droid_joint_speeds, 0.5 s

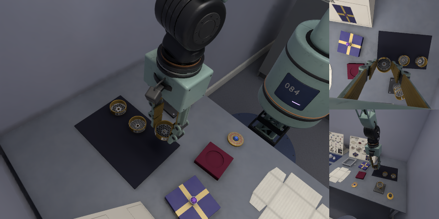R joints 15 38 121 -6 19 -9, 658 -178 903, 2 -4 -100, 0 -100 4, 57. Torso joints 152. Camera 920 43 1422, -46 -41 -79, -73 68 7

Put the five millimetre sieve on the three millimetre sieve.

[0.27, -0.12, 0.20, 0.21, -0.06, -0.47, 0.72, 0.000]
